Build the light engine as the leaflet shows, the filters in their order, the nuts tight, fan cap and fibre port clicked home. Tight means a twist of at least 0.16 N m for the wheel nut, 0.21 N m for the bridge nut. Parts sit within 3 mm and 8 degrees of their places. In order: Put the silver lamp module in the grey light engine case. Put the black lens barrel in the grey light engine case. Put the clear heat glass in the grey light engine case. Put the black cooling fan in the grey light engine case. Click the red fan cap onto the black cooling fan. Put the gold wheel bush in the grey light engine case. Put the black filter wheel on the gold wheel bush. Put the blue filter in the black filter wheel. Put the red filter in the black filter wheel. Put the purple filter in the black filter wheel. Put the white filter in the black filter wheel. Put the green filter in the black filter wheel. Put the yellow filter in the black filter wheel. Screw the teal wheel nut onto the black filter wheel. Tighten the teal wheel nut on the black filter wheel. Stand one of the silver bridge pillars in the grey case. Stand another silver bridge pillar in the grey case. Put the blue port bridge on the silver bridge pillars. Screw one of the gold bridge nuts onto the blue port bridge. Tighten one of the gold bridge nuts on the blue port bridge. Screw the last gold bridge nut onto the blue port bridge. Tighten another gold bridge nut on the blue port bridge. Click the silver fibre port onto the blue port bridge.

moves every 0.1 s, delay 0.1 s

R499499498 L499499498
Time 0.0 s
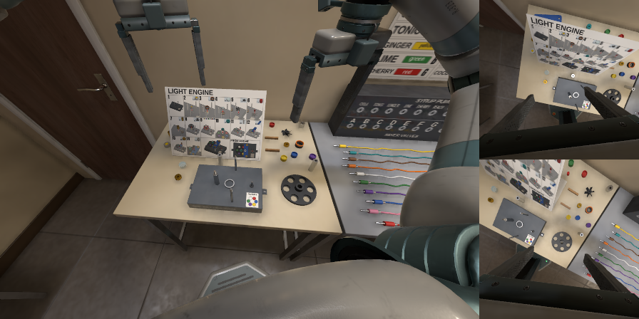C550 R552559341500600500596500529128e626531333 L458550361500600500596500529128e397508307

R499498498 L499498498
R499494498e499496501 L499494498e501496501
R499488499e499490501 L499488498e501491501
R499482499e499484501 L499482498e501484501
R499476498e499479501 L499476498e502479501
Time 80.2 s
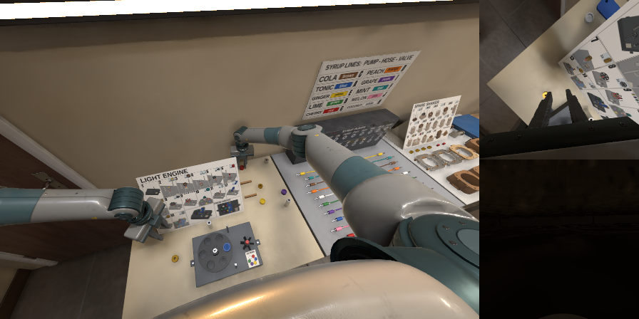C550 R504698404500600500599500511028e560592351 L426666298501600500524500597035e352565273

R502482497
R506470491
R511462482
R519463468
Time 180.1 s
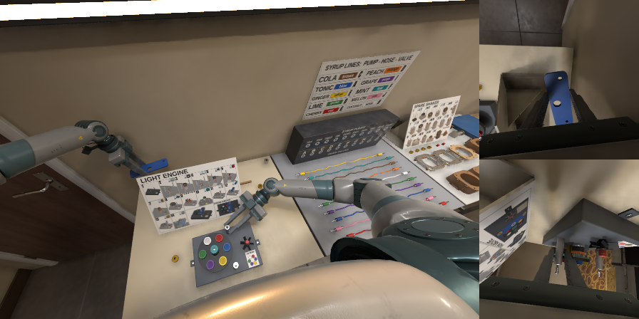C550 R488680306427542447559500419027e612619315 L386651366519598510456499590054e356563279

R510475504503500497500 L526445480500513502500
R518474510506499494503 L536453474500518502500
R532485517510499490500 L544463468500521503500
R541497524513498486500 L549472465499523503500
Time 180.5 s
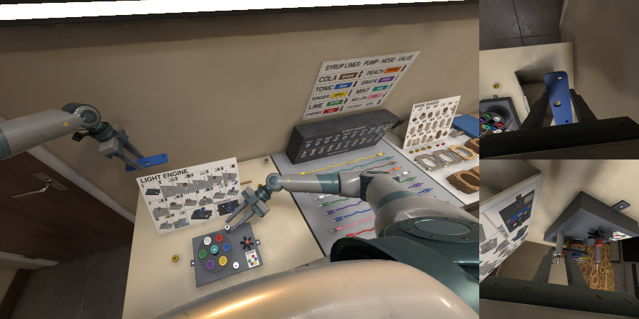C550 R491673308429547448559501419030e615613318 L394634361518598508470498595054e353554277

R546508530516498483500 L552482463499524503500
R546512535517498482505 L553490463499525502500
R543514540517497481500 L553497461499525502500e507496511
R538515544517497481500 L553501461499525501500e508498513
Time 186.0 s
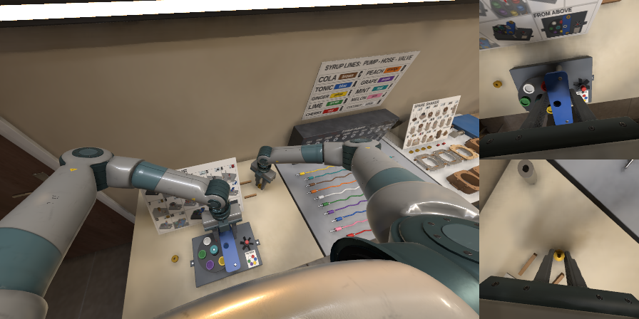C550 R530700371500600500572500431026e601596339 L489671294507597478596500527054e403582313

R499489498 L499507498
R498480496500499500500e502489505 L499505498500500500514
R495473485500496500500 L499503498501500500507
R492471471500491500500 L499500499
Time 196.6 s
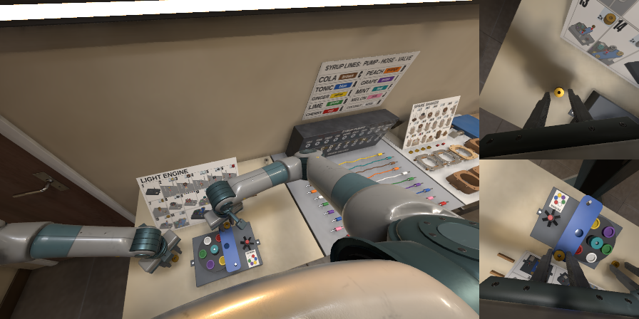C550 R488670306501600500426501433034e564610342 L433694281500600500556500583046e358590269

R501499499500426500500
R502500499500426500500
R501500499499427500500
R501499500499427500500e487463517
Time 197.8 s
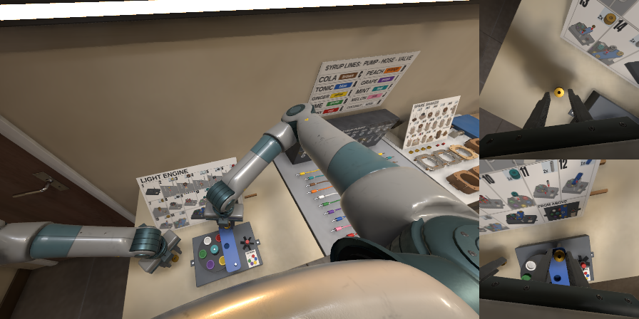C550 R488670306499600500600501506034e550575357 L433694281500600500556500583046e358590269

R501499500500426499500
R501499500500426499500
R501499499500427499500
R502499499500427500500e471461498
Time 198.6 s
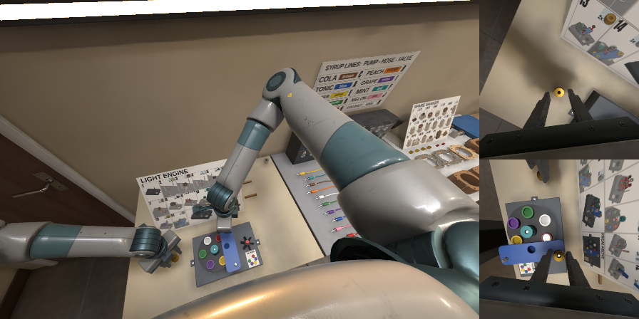C550 R488670306499600500487500599034e532551357 L433694281500600500556500583046e358590269

hold
R501500499500494500484
hold
hold
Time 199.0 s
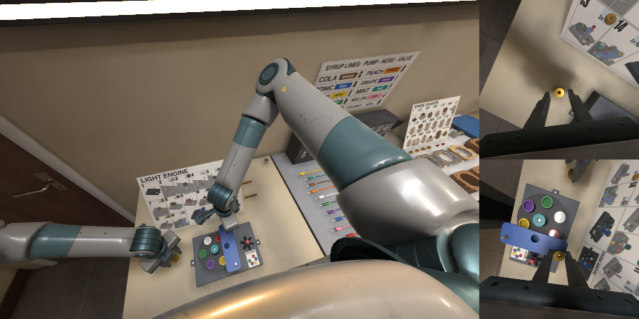C550 R489670306500600500456500590027e528547356 L433694281500600500556500583046e358590269

R501500500500514500500e512510504
R500500500500537500500
R500500500500557500500
R500500500500569500500
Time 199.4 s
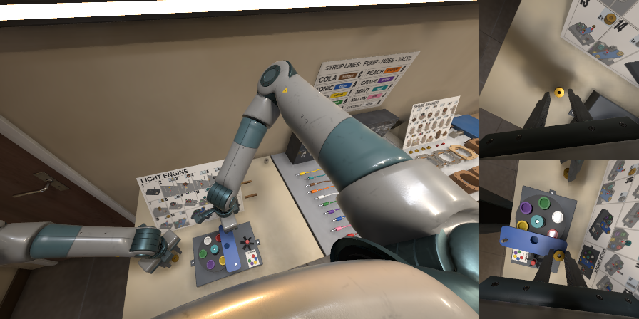C550 R489670306500600500468500595027e530549357 L433694281500600500556500583046e358590269

R500500500500573500500
R500500500500575500500
R500500500500575501500
R500499500500576501500e531538498
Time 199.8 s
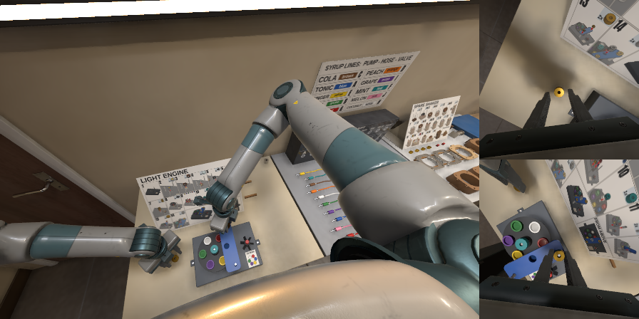C550 R488671306500600500543500590027e540562358 L433694281500600500556500583046e357590269

R500499501500576501500
R501499501500576500500
R501499501501575500500
R501499501501575500500e523535492
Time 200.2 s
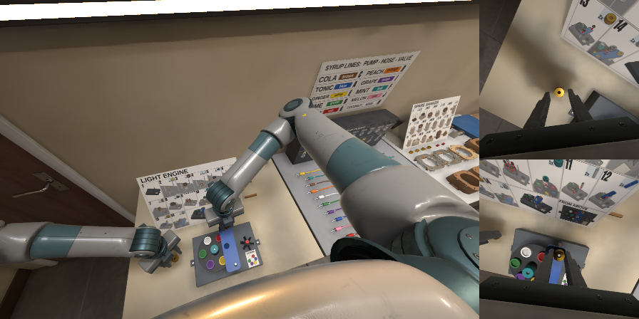C550 R488670306500600500596500529027e549574357 L433694281500600500556500583046e358590269

R501499501501575500500
R501499501501575500500
R501499501501575500500
R501499501501575501500e517534486
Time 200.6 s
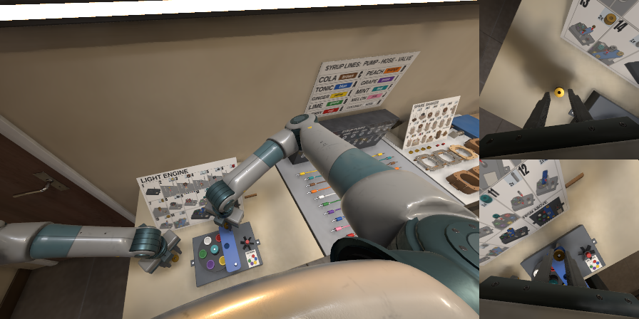C550 R488671306501600500586500449027e555586354 L433694281500600500556500583046e358590269

R501499501501575501500
R501499501501575501500
R501499500500575500500
R502499500500575500500e513533481
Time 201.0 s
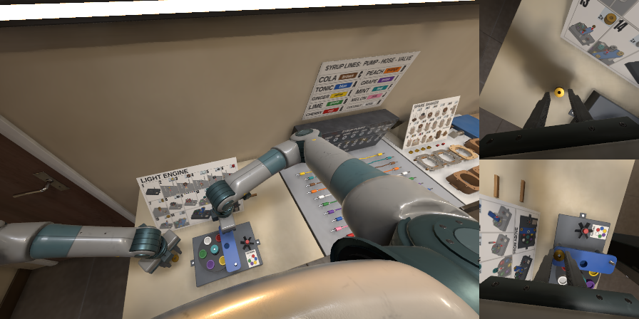C550 R488671306501600500520500402027e561597349 L433694281500600500556500583046e358590269

R502499500500575500500
R502499500501575500500
R501499500501574500500
R501499500501574500500
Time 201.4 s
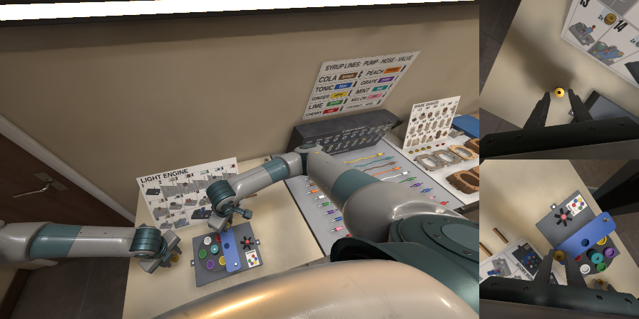C550 R488671306501600499441500419027e565608343 L433694281500600500556500583046e358590269

R501499499500574500500
R501499499500575500500
R501499499500575500500e503533470
R501499500500575500500
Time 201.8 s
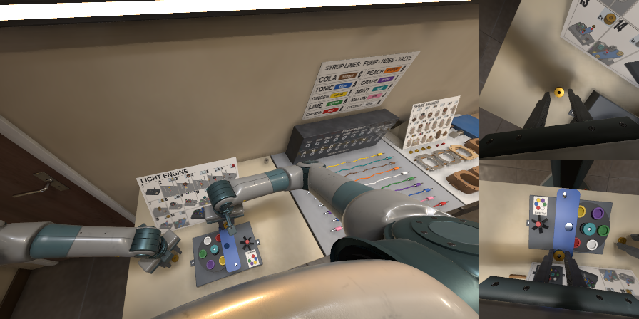C550 R488671306500600499401500488027e567620334 L433694281500600500556500583046e358590269

R501499500500575500500
R501499499500574500500e498529467
R501499499500560500500e498519477
R501498499500538500500
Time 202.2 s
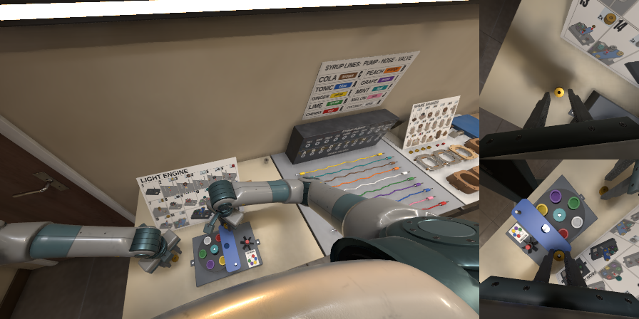C550 R488671306500600499424500565027e567631323 L433694281500600500556500583046e358590269

hold
hold
hold
hold
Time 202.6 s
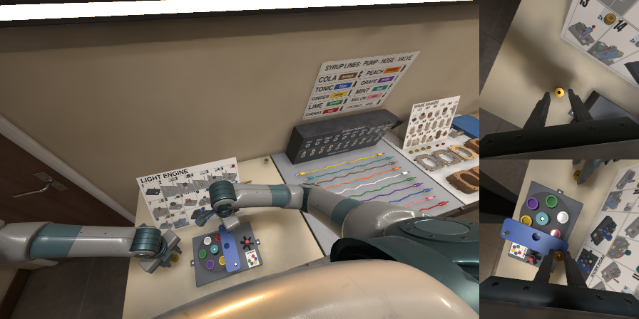C550 R488671306500600499450500586027e567634319 L433694281500600500556500583046e358590269

R501498500500500500514
R501498500500500500508
hold
R501500499
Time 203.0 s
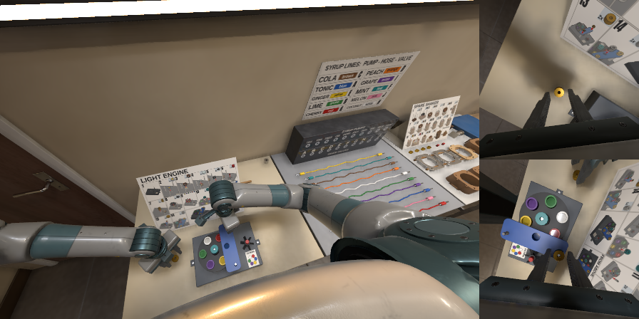C550 R488670307500600499450500587039e567634320 L433694281500600500556500583046e358590269

R501500499500495500500
R501500499500475500500
R501499499500453500500
R501499499500437500500
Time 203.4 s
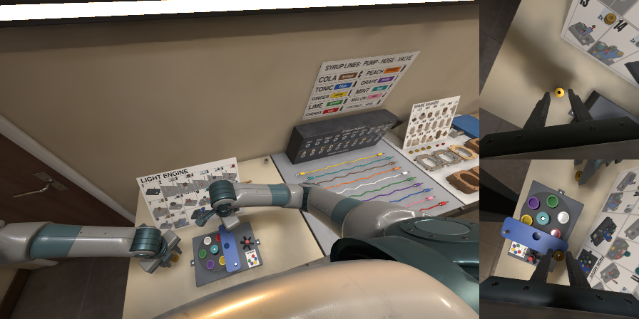C550 R488670306500600499444501583035e567633321 L433694281500600500556500583046e358590269

R501499499500430500500
R502499499500427500500
R502499499500427500500e498462534
R502499499500426500500
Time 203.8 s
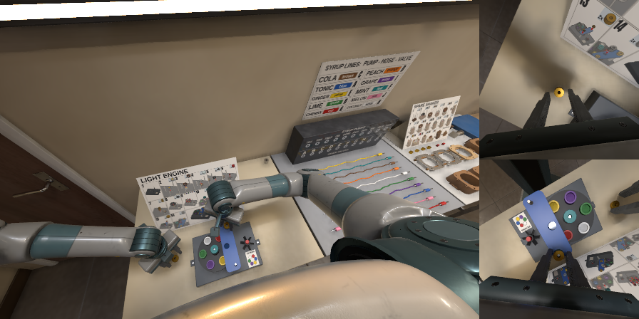C550 R488670306501600500403501524035e566623331 L433694281500600500556500583046e358590269

R501499499499426500500
R501499499499426500500
R501499499499427500500
R501499499499427500500
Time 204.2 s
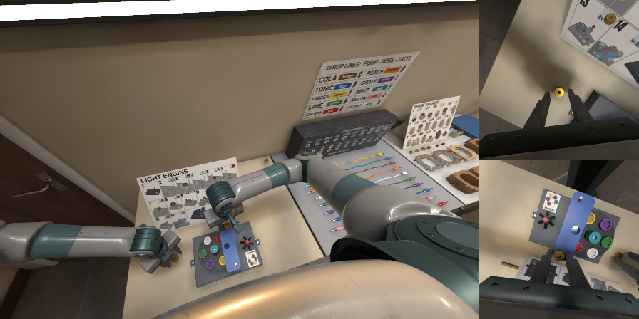C550 R488671306501600500416501445035e565611341 L433694281500600500556500583046e358590269

R501499499499426500500e491463523
R501499500499426500500
R501499500499426500500
R501499500500426500500
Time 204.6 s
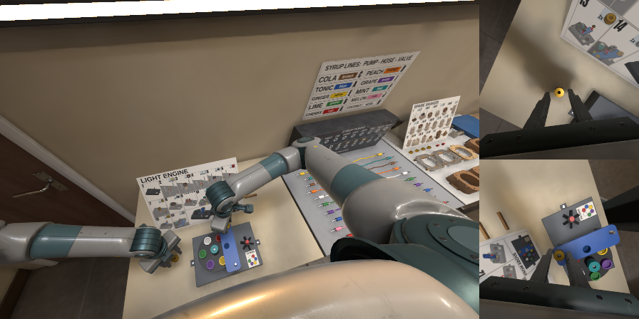C550 R488671306501600500483501401035e561600348 L433694281500600500556500583046e358590269

R502499500500426500500e487463517
R502499499500426500500
R501499499499427500500
R501499499499427500500e482463511
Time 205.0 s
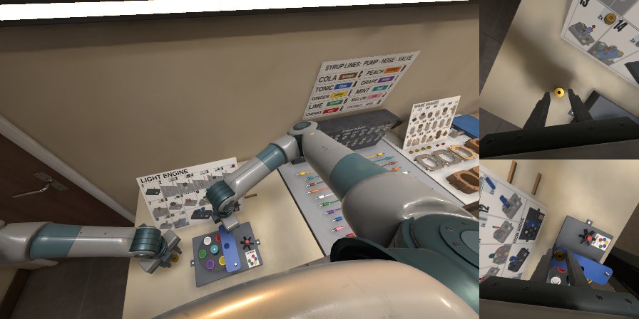C550 R488670306500600501561501421035e557589353 L433694281500600500556500583046e358590269

R501499499499427500500
R501499499500426500500
R502499499500426500500
R502499499500426500500e477462506
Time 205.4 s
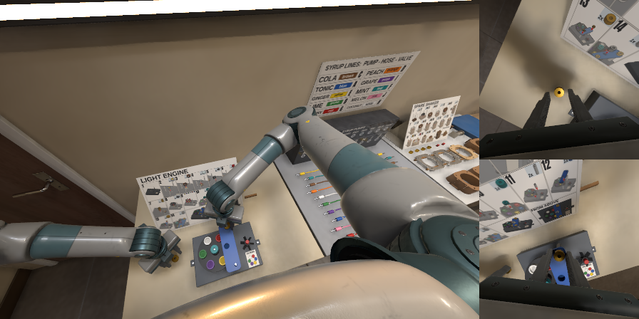C550 R488671306500600500599500490035e551577357 L433694281500600500556500583046e358590269

R502499499500426500500
R501499499500426500500
R501499499500426500500
R501499499500426499500e469461499
